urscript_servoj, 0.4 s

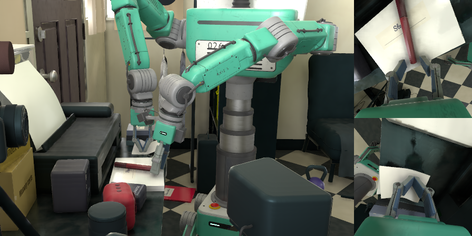R joints 123 7 21 107 -50 -27 26, 468 -195 13, 0 0 -100, 45 -89 0, 0. L joints 97 -14 43 41 -37 -54 -46, 634 -68 31, 6 -23 -97, -99 -11 -4, 34. Torso joints 230. Base. Camera 1575 359 448, -90 -36 -26, -37 93 1
servoj([2.1515, 0.1138, 0.3621, 1.8661, -0.8734, -0.4782, 0.4533]) # right
rq_move(255) # right
servoj([1.6845, -0.2464, 0.7490, 0.7191, -0.6538, -0.9488, -0.7983]) # left
rq_move(181) # left
set_torso([0.230])
set_base([0.000, 0.000, 0.0000])

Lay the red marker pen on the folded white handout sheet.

servoj([2.1463, 0.1114, 0.3589, 1.8653, -0.8753, -0.4733, 0.4553]) # right
servoj([1.6802, -0.2492, 0.7498, 0.7072, -0.6527, -0.9562, -0.8030]) # left
rq_move(255) # left
set_base([0.000, 0.000, 0.0002])
